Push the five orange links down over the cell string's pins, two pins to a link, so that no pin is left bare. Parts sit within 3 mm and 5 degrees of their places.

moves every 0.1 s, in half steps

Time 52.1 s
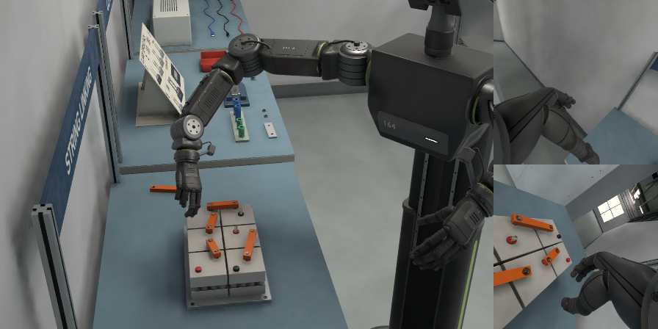C530 R459732593472595485536496407036t513515604i520563605m506564605r491533556l482532550e500662675 L575677485428564528531494595081t513510603i518411604m503411605r489410602l476412586e688660507

R491498539501522496500
R488500550501534493500
R489504548501542493500
R489506542501546493500
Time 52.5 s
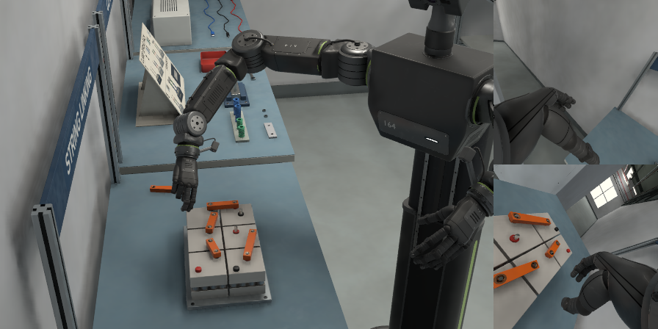C530 R457733601474596492516496401036t513515604i520563605m506564605r491533556l482532550e502661680 L575677486428564528531494595081t513510603i518411604m503411605r489410602l476412586e689660507

R490508538501548493500
R490510538499546492500
R490510538499546492500
R490508538499546492500
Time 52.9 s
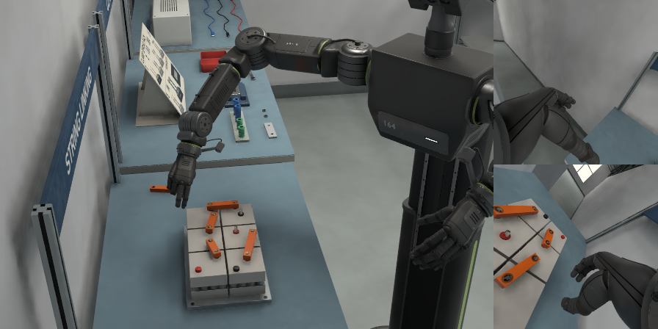C530 R455735607477597499487496401036t513515604i520563605m506564605r491533556l482532550e505660685 L575677485428564528531494595081t513510603i518411604m503411605r489410602l476412586e688660507

R490508541499548492500
R490510538496548492500
R490510538496548492500
R490512538496546492500
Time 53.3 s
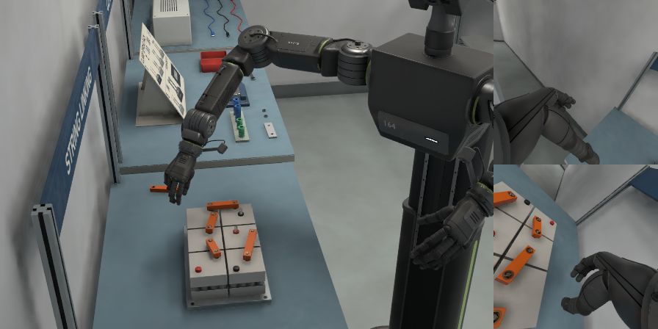C530 R453737614483598503460496409036t513515604i520563605m506564605r491533556l482532550e507660688 L575677486428564528531494595081t513510603i518411604m503411605r489410602l476412586e688660507

R490510541496546492500
R490510541495546493500
R490510541495548493500
R490512538494548495500
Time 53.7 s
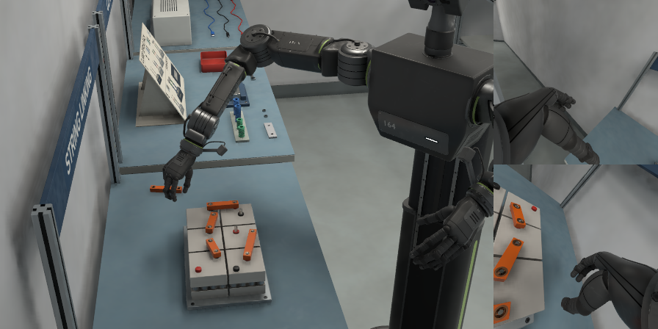C530 R451739621488599504436496424036t513515604i520563605m506564605r491533556l482532550e509660691 L575677486428564528531494595081t513510603i518411604m503411605r489410602l476412586e688660507

R488512540494548495500
R488512540494548495500
R490512541494548495500
R491510539493546497500
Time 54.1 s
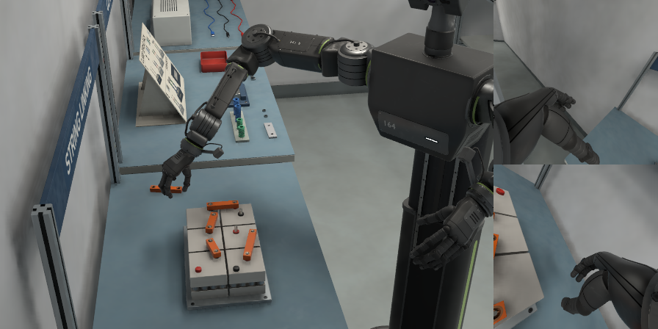C530 R449741628493600503417496445036t513515604i520563605m506564605r491533556l482532550e510661692 L575677485428564528531494595081t513510603i518411604m503411605r489410602l476412586e688660507

R491512539493546497500
R491512539493546497500
R490512541493548497500
R490512541491548498500
